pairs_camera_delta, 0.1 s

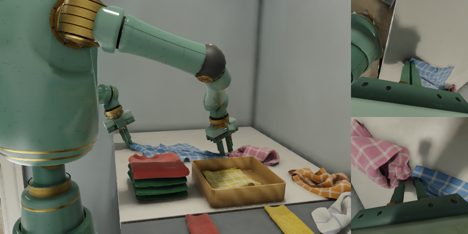R 187 129 1170, 24 88 40, -82 41 -40, 27. L -185 103 1262, 37 90 24, 87 -42 25, 2. Base. Camera 1222, 1 -97 -24

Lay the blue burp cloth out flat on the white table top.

R: position x=+16 y=+12 z=-5 rotation rx=-0.8 ry=+0.8 rz=-1.6 grip=-1 | L: position x=-2 y=+1 z=+2 rotation rx=+0.3 ry=+0.0 rz=+1.0 grip=-2 | base forward=+0 left=+0 turn_left=+0.0
